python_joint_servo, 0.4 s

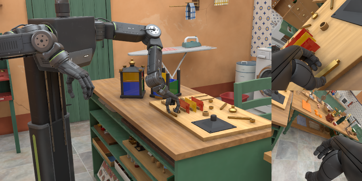R joints 114 97 -109 128 -98 60 -166, 416 -343 301, 0 0 -100, 94 34 0, 40, tips 13 13 104, 18 66 105, 3 66 106, -10 66 102, -23 68 92. L joints 83 53 -131 109 32 -72 135, 448 328 40, -1 1 -100, -63 -78 0, 23, tips 13 -22 104, 20 -58 105, 5 -57 105, -8 -34 55, -18 -33 50. Torso joints 861. Base. Camera 1060 -1078 572, -49 83 -26, 86 50 -3
right.servo_j([1.991, 1.685, -1.900, 2.241, -1.702, 1.039, -2.895])
right.gripper.move(0.040)
right.move_thumb(0.013, 0.013, 0.104)
right.move_index(0.018, 0.066, 0.105)
right.move_middle(0.003, 0.066, 0.106)
right.move_ring(-0.010, 0.066, 0.102)
right.move_little(-0.023, 0.068, 0.092)
left.servo_j([1.454, 0.926, -2.288, 1.904, 0.562, -1.254, 2.363])
left.gripper.move(0.023)
left.move_thumb(0.013, -0.022, 0.104)
left.move_index(0.020, -0.058, 0.105)
left.move_middle(0.005, -0.057, 0.105)
left.move_ring(-0.008, -0.034, 0.055)
left.move_little(-0.018, -0.033, 0.050)
torso.move(0.861)
base.move(0.000, 0.000, 0.000)

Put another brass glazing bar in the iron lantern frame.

right.servo_j([1.991, 1.684, -1.901, 2.241, -1.703, 1.038, -2.894])
right.move_ring(-0.010, 0.067, 0.102)
right.move_little(-0.023, 0.067, 0.092)
left.servo_j([1.402, 0.930, -2.248, 1.881, 0.536, -1.250, 2.355])
left.gripper.move(0.008)
left.move_thumb(0.013, -0.032, 0.102)
left.move_index(0.020, -0.054, 0.104)
left.move_middle(0.005, -0.051, 0.103)
left.move_ring(-0.009, -0.033, 0.052)
left.move_little(-0.018, -0.033, 0.048)
